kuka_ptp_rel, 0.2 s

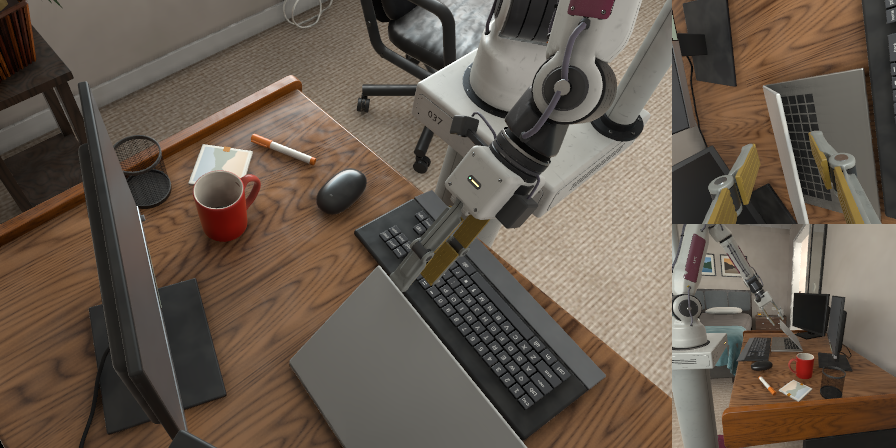R joints -37 12 130 -64 25 10, 456 198 198, 56 -6 -83, -82 9 -56, 54. Camera 800 399 843, -39 -41 -82, -77 64 4

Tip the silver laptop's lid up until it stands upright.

PTP_REL {A1 0.62, A2 1.04, A3 -0.33, A4 -1.47, A5 -0.64, A6 1.09}
